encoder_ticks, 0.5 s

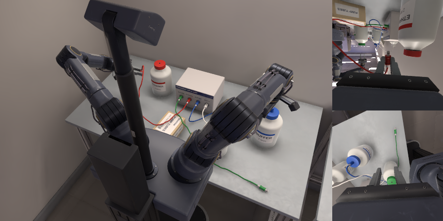R joints -2 -15 -17 114 -19 75 91, 280 -352 354, 4 8 -100, -98 22 -2, 36. L joints 63 51 31 80 30 82 49, 465 333 218, 23 -96 -19, 97 23 3, 15. Torso joints 592. Base. Camera -481 -414 1176, 57 37 -73, 47 -88 -7
2031,1876,1854,3339,1828,2906,3085,36,2768,2633,2399,2953,2394,2981,2606,15,592,0,0,2048

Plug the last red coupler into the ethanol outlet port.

2046,1770,1921,3437,1741,2951,3138,36,2711,2679,2439,2922,2486,2958,2660,0,592,0,0,2048
